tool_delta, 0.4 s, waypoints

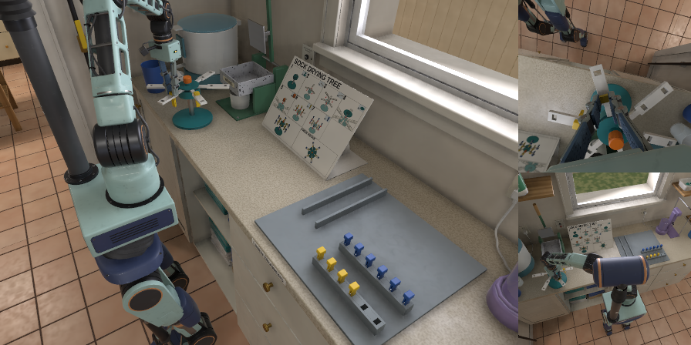R -332 611 1253, 0 100 0, -86 0 51, 19. Base. Camera 793, 0 63 78, 100 0 0

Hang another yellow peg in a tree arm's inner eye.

R501500500500500500516 B500500500
